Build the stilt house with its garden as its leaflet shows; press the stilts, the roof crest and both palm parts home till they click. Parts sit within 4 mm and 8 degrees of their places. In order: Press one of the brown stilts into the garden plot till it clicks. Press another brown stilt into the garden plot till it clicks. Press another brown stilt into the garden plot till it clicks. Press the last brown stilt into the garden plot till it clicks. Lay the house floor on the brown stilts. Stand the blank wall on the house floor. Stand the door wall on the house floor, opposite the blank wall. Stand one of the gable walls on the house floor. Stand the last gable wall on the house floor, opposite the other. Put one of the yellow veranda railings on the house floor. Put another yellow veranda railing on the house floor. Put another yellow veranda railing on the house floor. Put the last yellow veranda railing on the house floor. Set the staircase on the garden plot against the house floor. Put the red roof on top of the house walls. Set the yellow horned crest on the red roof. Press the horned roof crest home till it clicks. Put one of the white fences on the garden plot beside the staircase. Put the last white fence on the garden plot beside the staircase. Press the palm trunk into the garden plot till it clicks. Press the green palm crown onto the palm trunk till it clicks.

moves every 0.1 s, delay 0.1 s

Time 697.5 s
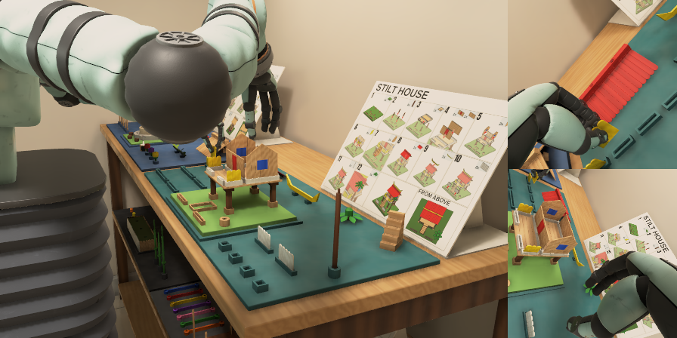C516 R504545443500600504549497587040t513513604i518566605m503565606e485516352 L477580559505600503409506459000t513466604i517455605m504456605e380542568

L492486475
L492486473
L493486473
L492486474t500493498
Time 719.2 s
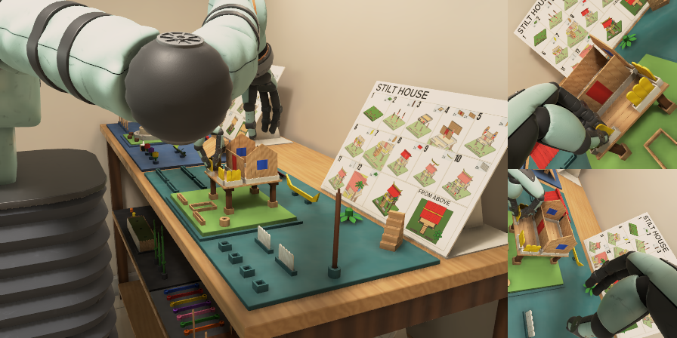C516 R504545443500600504549497587040t513513604i518566605m503565606e485516352 L481574497507600503407507464000t513467604i518456605m504456606e419542551

hold
R501497500500499499500
R503496500500498499500i500501500m500501500 Lt501493498i500504498m500502499
R504495500500496498500 Lt500498499i500501499m500501499
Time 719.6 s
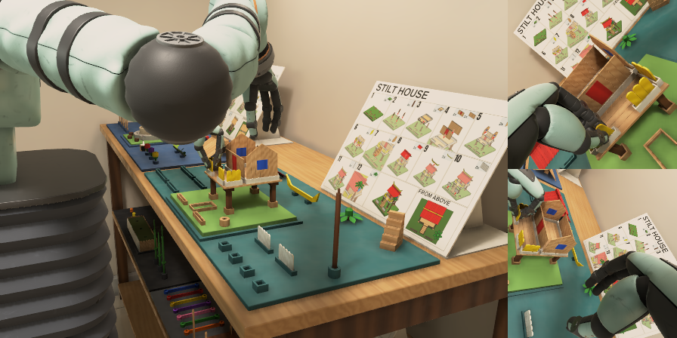C516 R505545443501600504548496588040t513513604i518566605m503565606e485516352 L481574497507600503407507464000t513467604i518456605m504457606e419542551

R505495500501495498500t500499500i500501500m500502500 Lt500501500i500499500m500499500
R507494500501493497500i500501500 L498494501t500501500i500499500m500499500
R509492500501491496500t500498500i500501500 L498488501
R511492500501490496500i500501500 L498482500t500501500i500499500m500499500
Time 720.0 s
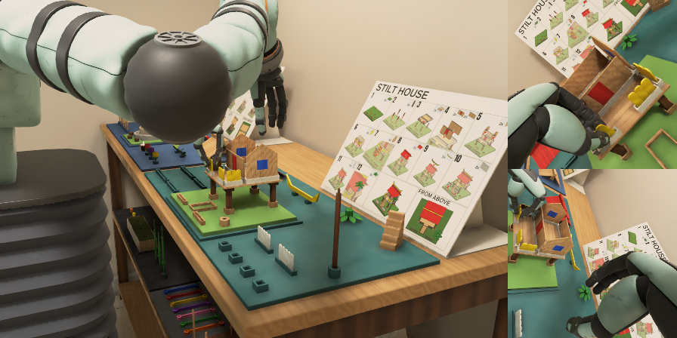C516 R508543443504600505540494592042t513512604i518567605m503567606e485516351 L481572498507600503407507464001t513468605i518455605m504455606e419542552

R512491501501489496500t500498500i500502500m500501500 L498477499t500502500i500498500m500497500
R514489501501487495500 L498475501t500508500i500492500m500491500e508490502
R515489500501486494500m500502500 L497477505t500502500i500497500m500497500
R516489500501485494500t500499500 L495481511t500506500i500494500m500494500
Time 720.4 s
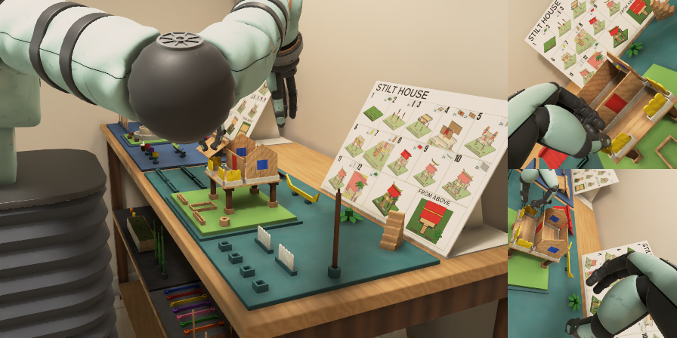C516 R515539443510599508521490597045t513510604i518569605m503568606e485516352 L480563498507600503407508465010t513473605i518450605m504450606e422539552

R517489501501485494500t500499500i500501500 L493484516t500502500i500498500m500498500
R517490501501484494500t500499500e506507512 L491486523500502500500t500507500i500493500m500493500
R517491501502483493500t500498500i500502500m500501500 L489487528500505500500t500501500i500498500m500498500
R517492502502483493500 L488487532500508501500t500504500i500495500m500495500
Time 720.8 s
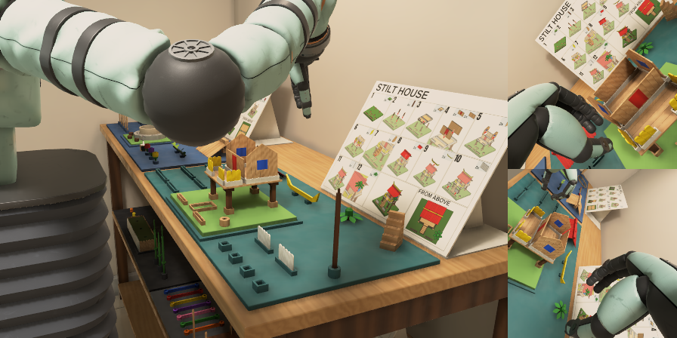C516 R525535443517598514493487599048t513509604i518570605m503570606e488518357 L477556508507600503406508468021t513477605i518444605m504444606e416533561

R517493502501483493500m500502500 L487487534500511502500t500501500i500498500m500498500
R517495501501483493500 L488487535500513502500t500504500i500496500m500496500
R517496501501483493500t500499500i500501500 L488487533500514502500t500502500i500498500m500498500
R516496501501483493500 L489488530500515502500t500503500i500497500m500497500
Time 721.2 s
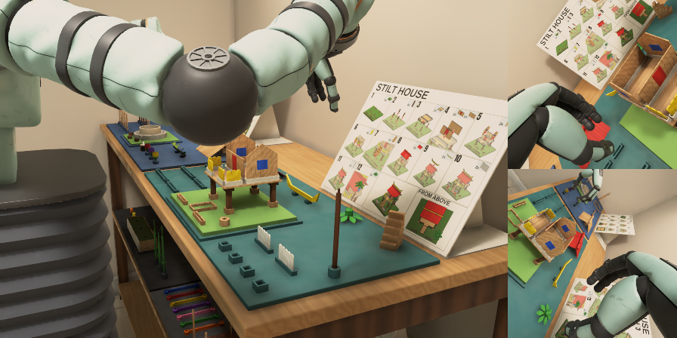C516 R533533444521596520469487594050t513508604i518571605m503571605e490519362 L473552521505600502401505484026t513480605i518441605m504441606e403528570

R515496501501484493500t500498500i500502500m500501500 L490489527499516502500
R514497500501484493500 L492490524499516502500i500499500
R513498500501485494500 L493491520500515502500
R512498500501486494500 L494493517500513501500e484495503
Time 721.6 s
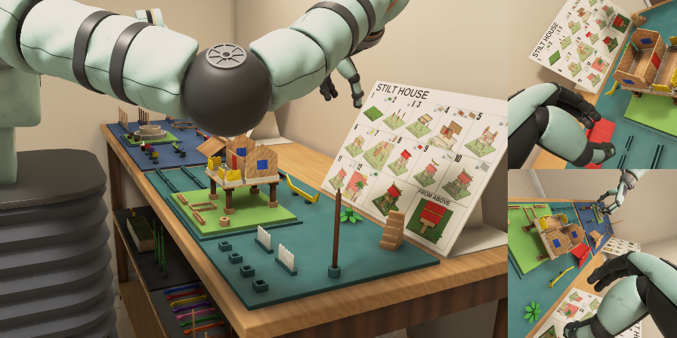C516 R540532445524593528445489583053t513506604i518572605m503572605e494519369 L470547532502600500400502508030t513482605i518439605m504439606e388521577

R511497500501486494500 L496494514500511501500
R510497500501487495500 L496495509500508501500
R509497500501488495500 L497496506500505501500
R507498499501490495500
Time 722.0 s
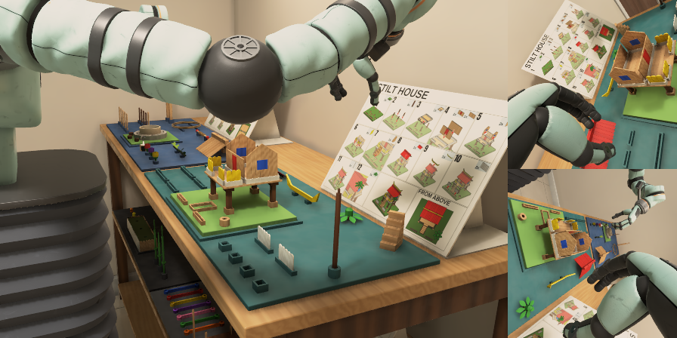C516 R546531446525590536426493567053t513506604i518573605m503572605e498516377 L468545537500600500403501523030t513482605i518439605m504439606e381518578

R506498500501491496500
R505498500500492497500
R503498500500494497500
R502498499500496498500
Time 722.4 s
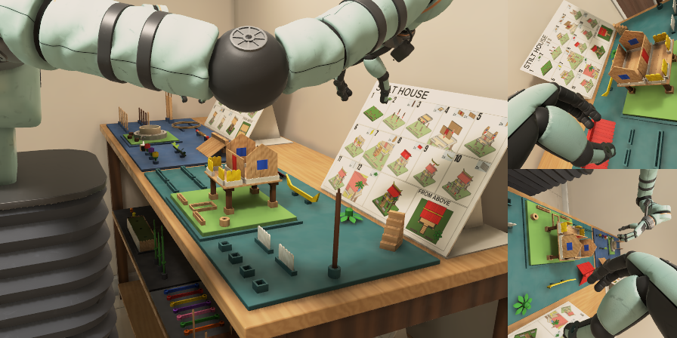C516 R549531446524589540418497558053t513506604i518573605m503572605e499514382 L468545537500600500403500523030t513482605i518439605m504439606e381518578

R502498499500498499500
hold
hold
hold
hold
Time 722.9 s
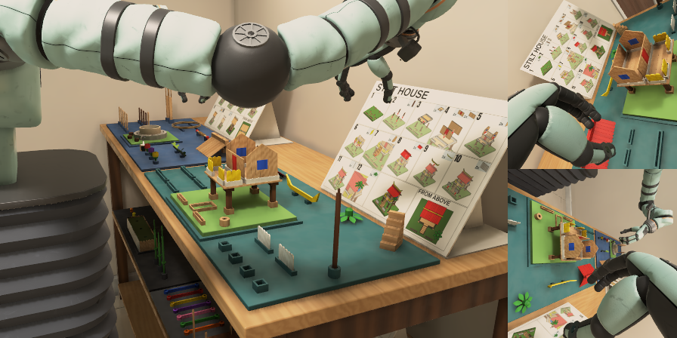C516 R550531446524588540417497556053t513506604i518573605m503572605e499513383 L468545537500600500403500523030t513482605i518439605m504439606e381518578

hold
L499499499
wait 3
R498500500
R499504500e501506502 L499498500e502502501
R499508499e502510501 L499497499e504503502
R499512499e503514500 Le505504504
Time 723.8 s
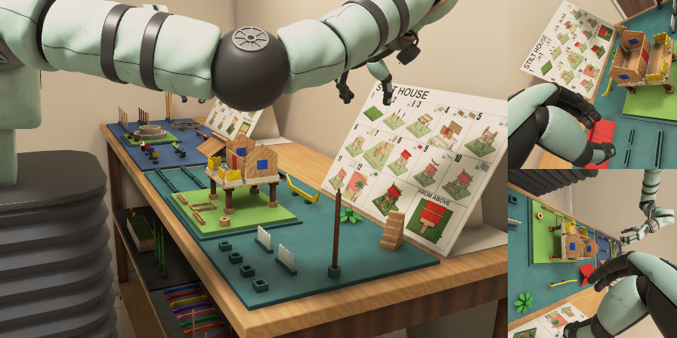C516 R550534446524588540417497556053t513506604i518573605m503572605e500516382 L468545537500600500403500523030t513482605i518439605m504439606e382519579

R500513500e504516499 L499497500e505504504
R499515500e504518499 Le505506505
R499516500e504520498 Le506505505
R499518499e505521498 Le506506505
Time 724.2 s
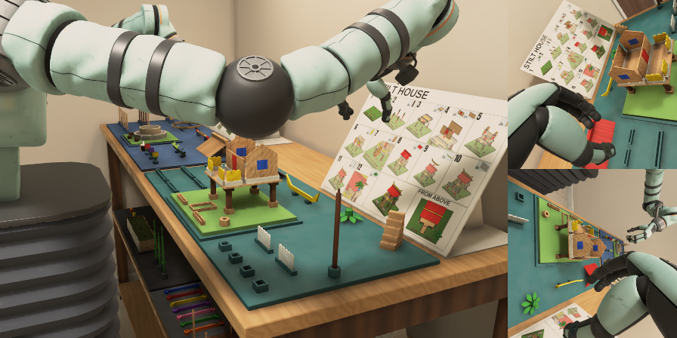C516 R550540446524588540417497556053t513506604i518573605m503572605e501522381 L468545537500600500403500523030t513482605i518439605m504439606e383520580

R498519499e505522497 Le507506505
R499518499e505521497 Le507506505
R499517499e505521498 L499498499e507507504
R499515499e505519498 Le506506504
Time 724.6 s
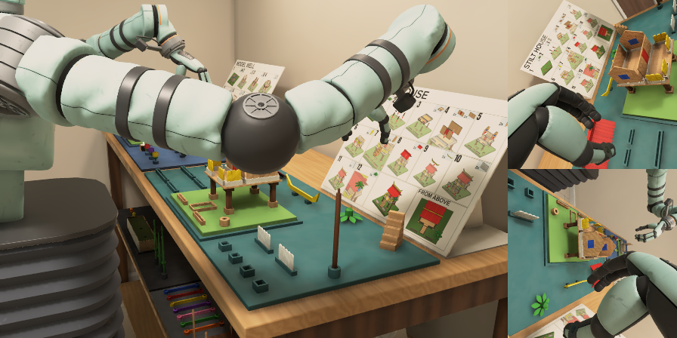C516 R550550446524588540417497556053t513506604i518573605m503572605e503534379 L468545537500600500403500523030t513482605i518439605m504439606e386523583

R498513499e505516498 L499499499e506506503
R498510499e504514499 Le505506502
R498507500e503510500 L499499500e504505502
R498504500
